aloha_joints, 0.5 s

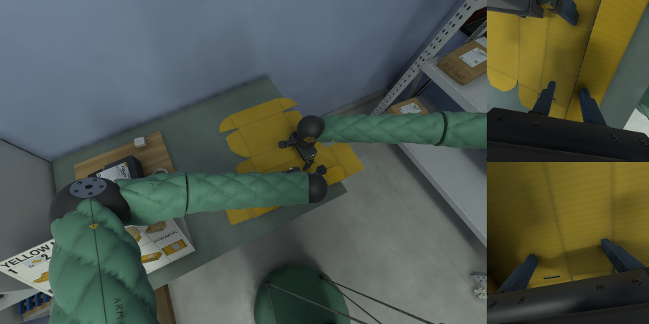R joints 42 44 -74 101 -127 77 -34, 655 -217 815, 0 1 -100, 100 -1 0, 109. L joints 71 14 -119 110 36 -74 22, 560 -104 867, 39 -2 -92, -92 4 -39, 41. Torso joints 912. Base. Camera 393 127 1655, 37 -14 -92, -43 -90 -3
[1.245, 0.252, -2.071, 1.914, 0.627, -1.288, 0.381, 0.37, 0.724, 0.777, -1.296, 1.755, -2.219, 1.340, -0.596, 0.99, 0.912, 0.000, 0.000, 0.000]

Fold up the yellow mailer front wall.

[1.236, 0.249, -2.067, 1.868, 0.651, -1.251, 0.345, 0.37, 0.720, 0.775, -1.300, 1.747, -2.226, 1.330, -0.602, 1.00, 0.912, 0.000, 0.000, 0.000]
